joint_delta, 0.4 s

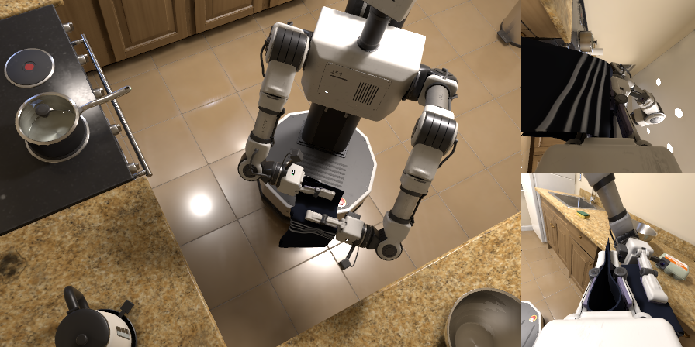R joints 143 -7 104 -86 88 -159, 545 8 1110, 0 100 -8, 95 2 31, 2. L joints 129 -7 86 100 -93 -47, 620 -20 1090, 0 -100 9, 0 9 100, 3. Torso joints 561. Camera 1111 -108 2317, -42 -6 -91, -29 95 8

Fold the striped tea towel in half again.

R510501508496497502549 L500500500500500500497
